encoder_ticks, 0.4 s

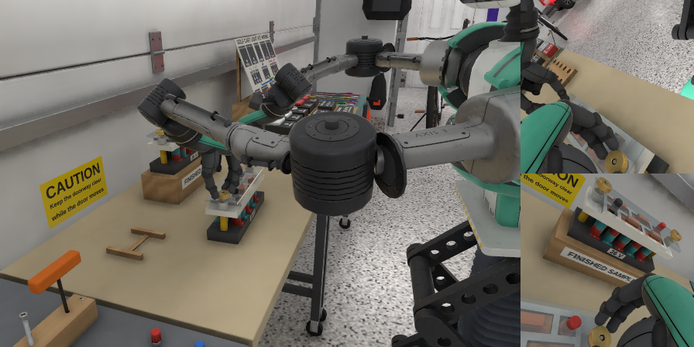R joints 97 34 -94 106 51 -90 96, 540 -88 965, 3 -2 -100, 92 -39 3, 21, tips 15 28 125, 24 63 125, 6 64 126, -10 42 56, -22 42 51. L joints 86 29 -75 63 116 -89 -82, 542 95 964, -2 -3 -100, 43 90 -3, 20, tips 15 -29 124, 24 -65 125, 6 -64 125, -10 -43 55, -22 -41 51. Torso joints 258. Base. Camera 278 766 1298, 24 -89 -38, -96 -27 0
3154,2435,975,3252,2628,1022,3140,21,15,28,125,24,63,125,6,64,126,-10,42,56,-22,42,51,3028,2377,1194,2760,3368,1030,1119,20,15,-29,124,24,-65,125,6,-64,125,-10,-43,55,-22,-41,51,258,0,0,2048

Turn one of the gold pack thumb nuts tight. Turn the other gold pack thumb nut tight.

3161,2600,969,3283,2784,1420,2529,29,15,24,124,24,69,125,6,70,125,-10,41,58,-22,41,52,3032,2582,1135,3104,3182,1395,1745,26,15,-27,124,24,-67,125,6,-67,125,-10,-44,55,-21,-41,51,258,0,0,2048
